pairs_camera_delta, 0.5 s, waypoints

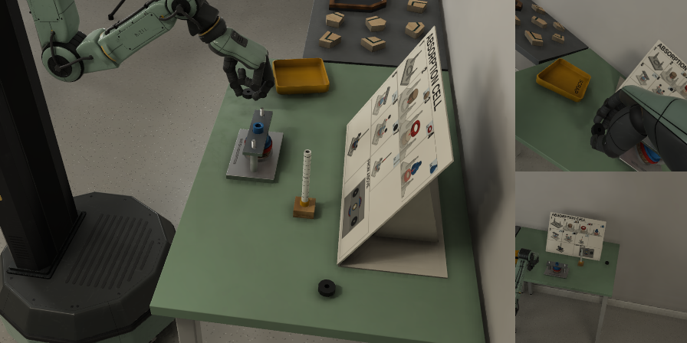R -22 -189 1431, 1 75 66, 99 8 -11, 21, tips 20 35 148, 31 75 150, 8 75 150, -14 49 72. Camera 851, -1 -76 -66

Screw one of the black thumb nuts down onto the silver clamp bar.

position x=+38 y=-13 z=-64 rotation rx=-0.4 ry=-12.1 rz=-10.4 grip=-16 thumb thumb_x=+1 thumb_y=+12 thumb_z=-3 index index_x=-1 index_y=-6 index_z=-2 middle middle_x=-1 middle_y=-6 middle_z=-2 ring ring_x=+0 ring_y=+2 ring_z=-4
